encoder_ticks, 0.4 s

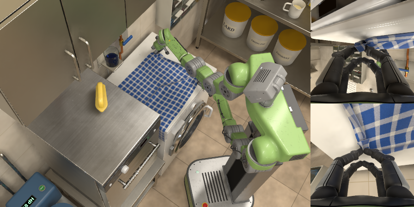R joints 65 45 20 28 153 85 63, 357 -822 894, 11 -34 -94, 89 45 -6, 0, tips 18 -4 147, 18 11 146, -18 5 147, -18 -5 147. L joints -93 40 -2 42 122 25 140, 113 -564 893, 24 -89 -39, 96 26 0, 0, tips 18 6 148, 18 -10 148, -18 -4 147, -18 6 147. Torso joints 730. Camera 664 680 2802, -10 -49 -87, -99 16 3
2789,2555,2272,2366,3786,3015,2770,0,18,-4,147,18,11,146,-18,5,147,-18,-5,147,988,2508,2021,2530,3441,2338,3639,0,18,6,148,18,-10,148,-18,-4,147,-18,6,147,730

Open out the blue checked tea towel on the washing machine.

2749,2573,2333,2341,3767,3156,2668,0,18,19,132,18,-22,127,-18,-27,125,-18,27,126,1014,2342,2150,2707,3540,2472,3452,0,19,-20,132,18,27,125,-18,30,124,-18,-27,125,730
